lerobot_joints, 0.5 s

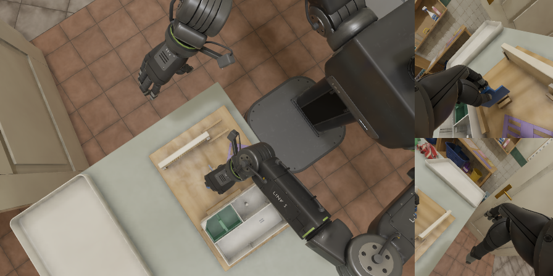R joints -10 127 31 112 106 -61 42, 479 -281 356, 0 0 -100, 100 0 0, 81, tips 13 -10 103, 18 89 104, 3 90 105, -11 90 102, -24 88 86. L joints 104 9 -112 101 61 -70 101, 511 -54 109, 0 0 -100, -100 2 0, 4, tips 13 -31 104, 20 -48 105, 6 -47 105, -8 -35 48, -18 -35 43. Torso joints 685. Base. Camera 517 -92 963, -6 -7 -100, -82 57 0
{"right_j1.pos": -10.3, "right_j2.pos": 127.3, "right_j3.pos": 30.6, "right_j4.pos": 112.4, "right_j5.pos": 106.2, "right_j6.pos": -60.7, "right_j7.pos": 42.4, "right_grip.pos": 100, "right_thumb_x.pos": 12.5, "right_thumb_y.pos": -10.3, "right_thumb_z.pos": 103.3, "right_index_x.pos": 17.8, "right_index_y.pos": 89.0, "right_index_z.pos": 104.3, "right_middle_x.pos": 3.3, "right_middle_y.pos": 89.6, "right_middle_z.pos": 105.3, "right_ring_x.pos": -10.6, "right_ring_y.pos": 89.9, "right_ring_z.pos": 102.2, "right_little_x.pos": -23.7, "right_little_y.pos": 87.8, "right_little_z.pos": 85.8, "left_j1.pos": 104.4, "left_j2.pos": 9.1, "left_j3.pos": -112.5, "left_j4.pos": 101.4, "left_j5.pos": 61.0, "left_j6.pos": -70.3, "left_j7.pos": 101.1, "left_grip.pos": 4, "left_thumb_x.pos": 12.8, "left_thumb_y.pos": -31.3, "left_thumb_z.pos": 104.4, "left_index_x.pos": 20.1, "left_index_y.pos": -47.6, "left_index_z.pos": 105.1, "left_middle_x.pos": 5.9, "left_middle_y.pos": -47.4, "left_middle_z.pos": 105.0, "left_ring_x.pos": -8.2, "left_ring_y.pos": -34.7, "left_ring_z.pos": 47.5, "left_little_x.pos": -18.2, "left_little_y.pos": -34.7, "left_little_z.pos": 42.8, "t1.pos": 685.5, "forward.pos": 0.0, "left.pos": 0.0, "turn_left.pos": 0.0}

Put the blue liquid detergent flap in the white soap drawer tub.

{"right_j1.pos": -10.4, "right_j2.pos": 127.3, "right_j3.pos": 30.5, "right_j4.pos": 112.5, "right_j5.pos": 106.1, "right_j6.pos": -60.6, "right_j7.pos": 42.5, "right_grip.pos": 100, "right_thumb_x.pos": 12.5, "right_thumb_y.pos": -10.3, "right_thumb_z.pos": 103.3, "right_index_x.pos": 17.8, "right_index_y.pos": 89.0, "right_index_z.pos": 104.3, "right_middle_x.pos": 3.3, "right_middle_y.pos": 89.6, "right_middle_z.pos": 105.3, "right_ring_x.pos": -10.6, "right_ring_y.pos": 89.9, "right_ring_z.pos": 102.2, "right_little_x.pos": -23.7, "right_little_y.pos": 87.8, "right_little_z.pos": 85.8, "left_j1.pos": 111.1, "left_j2.pos": 14.4, "left_j3.pos": -113.3, "left_j4.pos": 105.2, "left_j5.pos": 66.2, "left_j6.pos": -68.3, "left_j7.pos": 97.8, "left_grip.pos": 0, "left_thumb_x.pos": 13.7, "left_thumb_y.pos": -43.1, "left_thumb_z.pos": 99.5, "left_index_x.pos": 18.9, "left_index_y.pos": -42.0, "left_index_z.pos": 103.2, "left_middle_x.pos": 4.7, "left_middle_y.pos": -42.4, "left_middle_z.pos": 102.7, "left_ring_x.pos": -8.2, "left_ring_y.pos": -35.7, "left_ring_z.pos": 46.5, "left_little_x.pos": -18.0, "left_little_y.pos": -34.7, "left_little_z.pos": 42.7, "t1.pos": 686.3, "forward.pos": 0.0, "left.pos": 0.1, "turn_left.pos": 0.0}
